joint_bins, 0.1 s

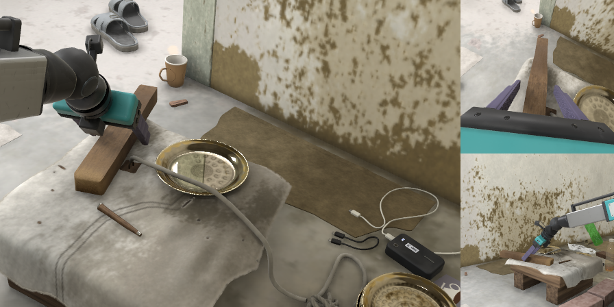R joints 77 70 195 17 -33 154, 285 -806 201, 30 -56 -77, -88 -47 0, 90. Torso joints 130. Camera -399 -211 800, 48 -66 -58, -78 -63 8

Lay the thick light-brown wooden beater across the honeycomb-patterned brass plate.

128 128 129 128 128 128 179 128
